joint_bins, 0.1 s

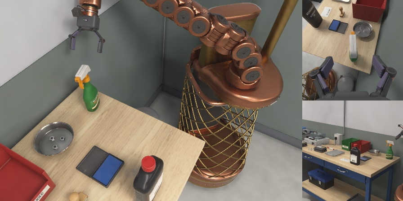R joints 102 21 8 1 40 37 -75, -24 -701 1163, 63 -30 -72, -43 -90 0, 96. Torso joints 580. Camera 718 -639 1706, -62 16 -77, 26 97 0

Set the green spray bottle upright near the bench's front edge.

128 129 128 127 129 128 129 255 128
